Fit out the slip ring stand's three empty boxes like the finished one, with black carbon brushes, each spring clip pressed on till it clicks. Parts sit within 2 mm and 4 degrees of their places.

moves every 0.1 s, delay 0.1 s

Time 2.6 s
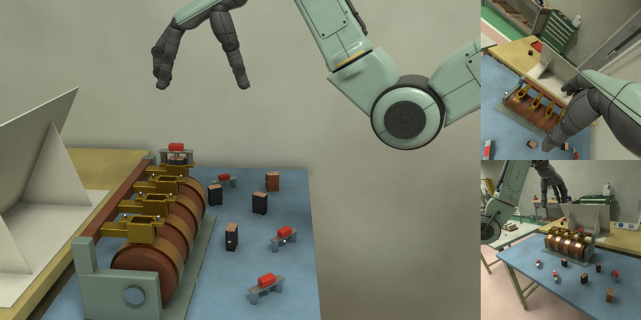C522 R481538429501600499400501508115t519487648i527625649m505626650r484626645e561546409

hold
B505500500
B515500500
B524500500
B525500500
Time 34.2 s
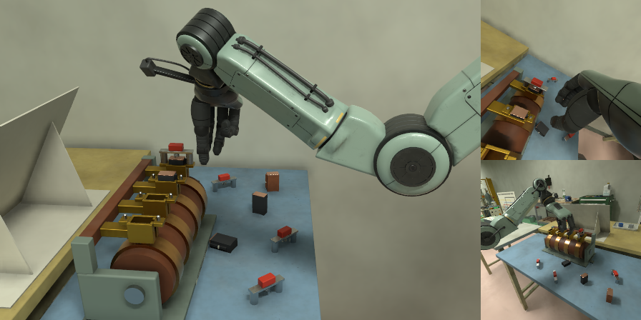C522 R482576447490599501522501598034t520530649i531582650m509582650r487548580e558557394

R518505516500505497500
R518507519500504498500
R518509521499504498500
R517512523499505498500
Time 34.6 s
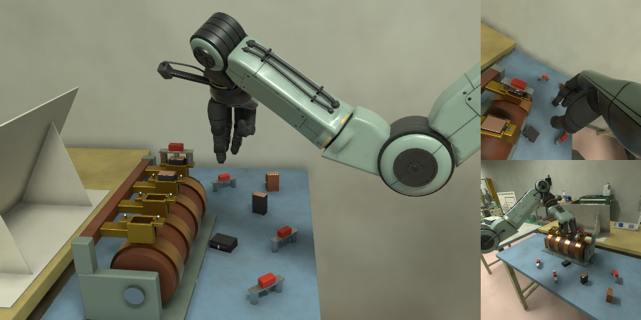C522 R490579455493600501529501596034t520530649i531582650m509582650r487548580e561559397

R516514524500505498500
R516515524500505498500
R515516524500505498500
R514517524500505499500
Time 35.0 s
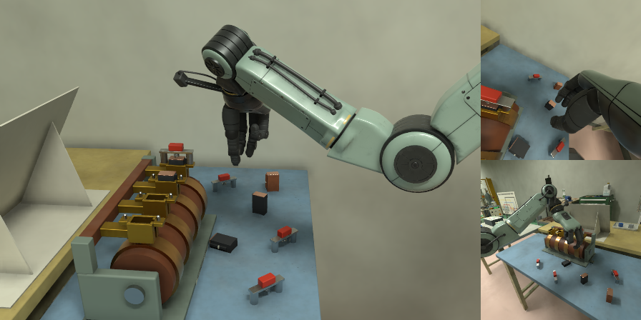C522 R497585465496600500536501593034t520530649i531582650m509582650r487548580e564560401

R513518524500504499500
R512519523500504499500
R512519521500504499500
R510519518500503499500
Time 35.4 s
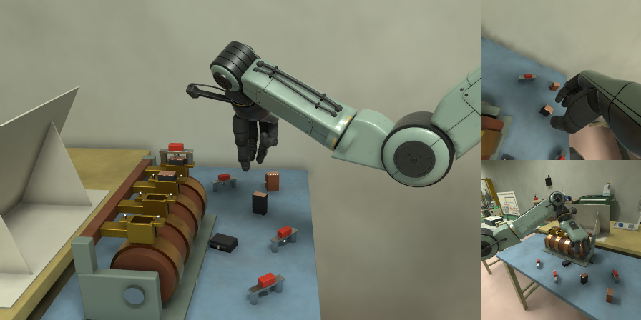C522 R502594476498600499542501591034t520530649i531582650m509582650r487548580e566560406

R509519516500503500500
R507520512
R506522510501502500500
R505521507
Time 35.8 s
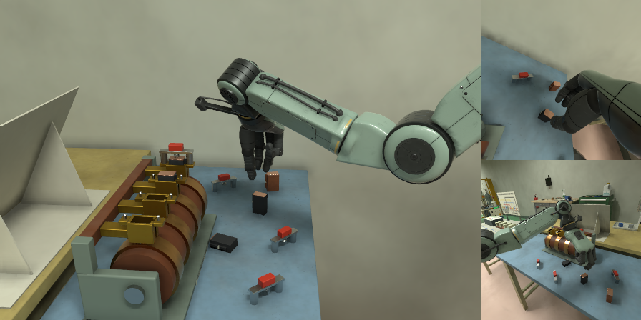C522 R506603483499600499546502589034t520530649i531582650m509582650r487548580e568560409

R503518505
R502515503
R501511502500501500500
R501506500
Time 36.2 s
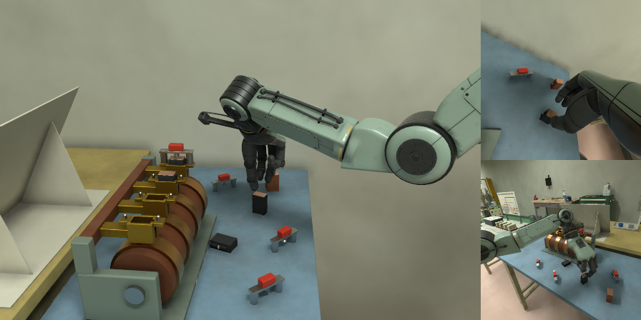C522 R507611485499600499547501589034t520530649i531582650m509582650r487548580e570560409

hold
hold
R500499500
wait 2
R500501500
R500503500
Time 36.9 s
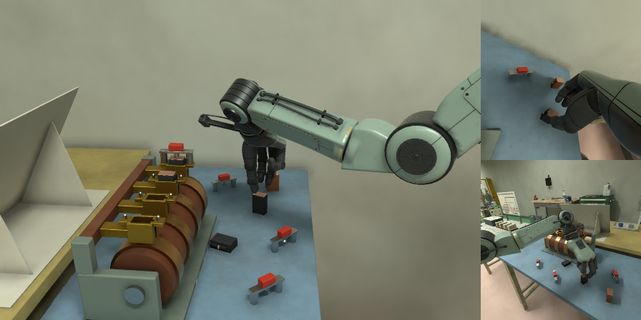C522 R507611485499600499547501588034t520530649i531582650m509582650r487548580e569560409

R501505499
R501507499
R500509499
R500510500
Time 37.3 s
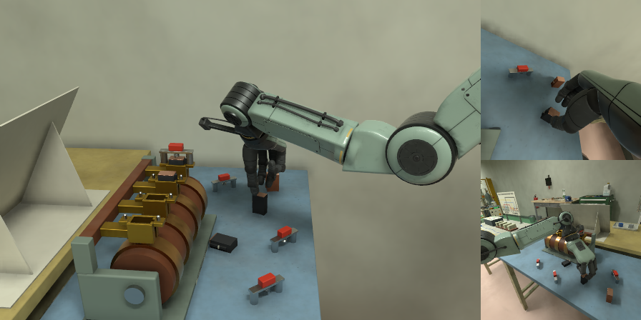C522 R508613485499600499547501588034t520530649i531582650m509582650r487548580e570561409

R501510500
R501510500
R500509500
R500507500
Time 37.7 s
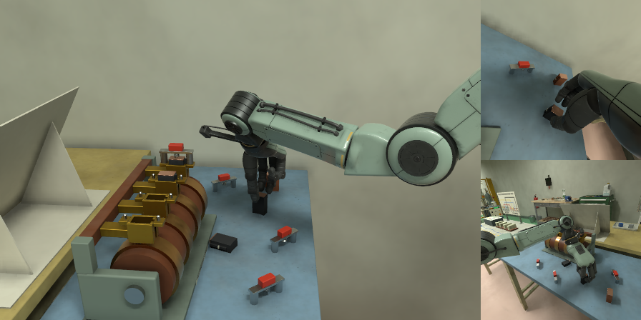C522 R508618484499600499547501588034t520530649i531582650m509582650r487548580e570561409

R500506500
R500504500
hold
hold
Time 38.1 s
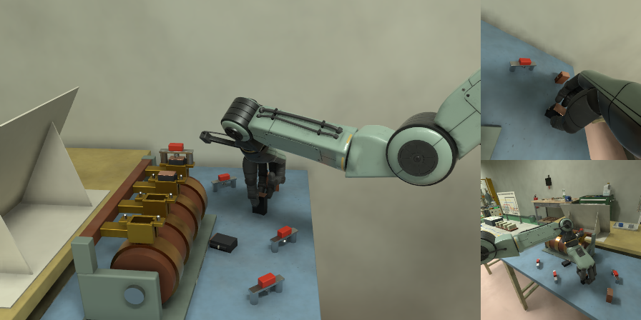C522 R508621485499600499547501588034t520530649i531582650m509582650r487548580e570561409

Rt500503500i500498500m500497500
Rt500507500i500495500m500494500
Ri500495500
Rt499506500i500495500m500494500
Rt499506500i500495500m500494500
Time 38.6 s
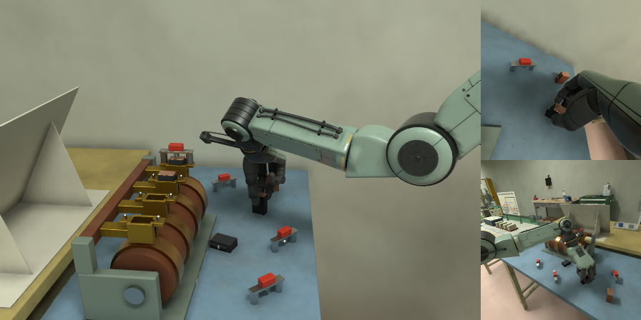C522 R508621485499600499547501588023t520536649i531578650m508577650r487548580e570561409

Rt500506500i500495500m500494500
Rt500501499i500494500m500499499
R500501500t500505498i500498499m500497498
Rt501512497i499497499m499495498r500500498
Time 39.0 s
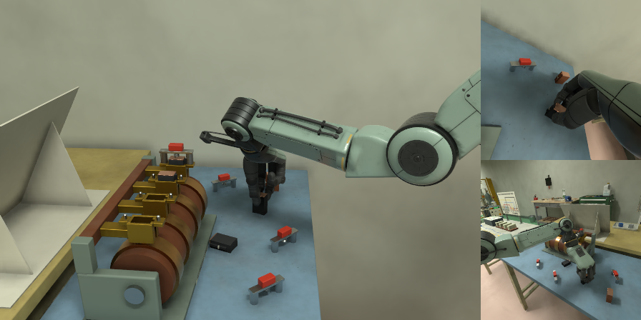C522 R508621485499600499547501588017t519537650i531574651m509573651r487548580e570561409

Rt502518495i499495498m499492497r500500496
Rt502519495i499493498m499491497
Rr500500496
Rt501517495i499492497r500500497
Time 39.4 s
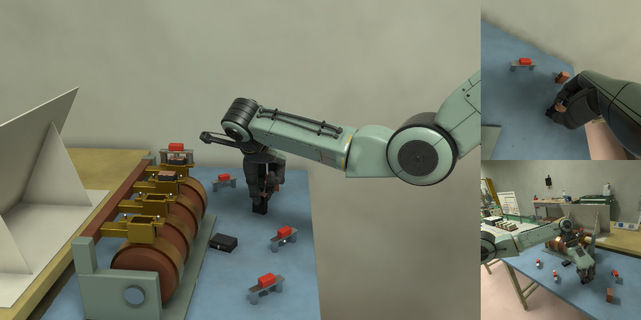C522 R508621485499600499547501588015t520539649i531574650m508573650r487548576e570561409

Rr500500497
Rr500501497
hold
Rr500501497
